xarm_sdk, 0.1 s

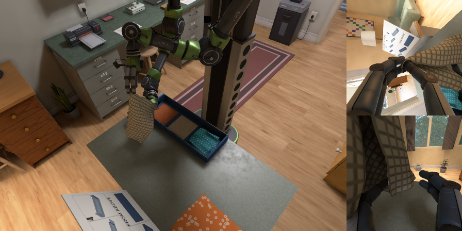R 588 59 178, 94 33 -11, 33 -94 0, 63, tips 0 -41 146, 12 39 147, -12 40 147. L 579 79 383, 63 66 -40, -28 -29 -91, 0, tips 0 5 147, 12 -6 148, -12 -5 148. Base. Camera 828 678 950, -38 -52 -77, -75 65 -7
right.set_servo_cartesian([588.1, 58.6, 178.4, 178.7, -83.8, 20.8])
right.set_gripper_position(425)
right.move_thumb(0.0, -40.6, 145.7)
right.move_index(11.5, 39.4, 146.8)
right.move_middle(-11.5, 39.6, 147.0)
left.set_servo_cartesian([579.5, 78.6, 383.1, -113.8, 0.1, -43.6])
left.set_gripper_position(0)
left.move_thumb(0.0, 4.9, 147.1)
left.move_index(11.5, -6.3, 147.6)
left.move_middle(-11.5, -4.5, 148.0)
base.move(0.0, 0.0, 0.0)

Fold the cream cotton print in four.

right.set_gripper_position(429)
right.move_thumb(0.0, -40.9, 145.7)
right.move_index(11.5, 39.7, 146.8)
right.move_middle(-11.5, 40.0, 147.0)
left.set_servo_cartesian([579.6, 78.5, 383.0, -113.8, 0.1, -43.6])
left.set_gripper_position(3)
left.move_thumb(0.0, -6.5, 141.7)
left.move_index(11.5, 1.4, 144.2)
left.move_middle(-11.5, 5.1, 143.9)
base.move(0.0, 0.2, 0.0)
